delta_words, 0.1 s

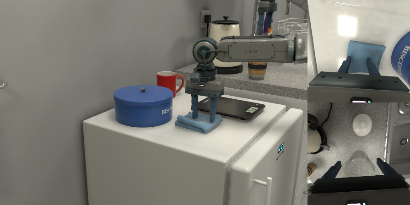R 539 190 1744, 0 100 0, 58 0 82, 110. L 155 389 1046, 1 100 0, -85 1 53, 48. Camera 425, 0 31 95, 100 1 0

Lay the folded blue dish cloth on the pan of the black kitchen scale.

R right 0 tipaway 0 L down 15 near 1 tipaway 0
